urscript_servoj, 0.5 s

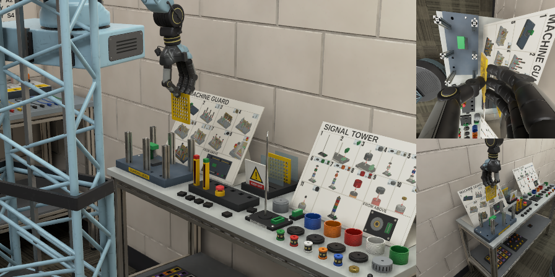R joints -34 66 -30 82 40 34 10, 845 183 308, 15 -6 -99, 92 -35 16, 0, tips 0 -12 175, 30 9 177, 0 9 178, -30 9 177. Torso joints 850. Camera -1179 -1018 802, 85 45 -28, 47 -88 0
servoj([-0.5882, 1.1603, -0.5242, 1.4279, 0.6938, 0.5907, 0.1794])
rq_move(255)
set_thumb([0.000, -0.012, 0.175])
set_index([0.030, 0.009, 0.177])
set_middle([0.000, 0.009, 0.178])
set_ring([-0.030, 0.009, 0.177])
set_torso([0.850])

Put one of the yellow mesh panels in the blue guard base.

servoj([-0.6813, 1.2476, -0.5715, 1.2815, 0.6972, 0.6736, 0.3237])
rq_move(254)
set_thumb([0.000, 0.011, 0.163])
set_index([0.030, -0.001, 0.172])
set_middle([0.000, -0.002, 0.173])
set_ring([-0.030, -0.001, 0.173])
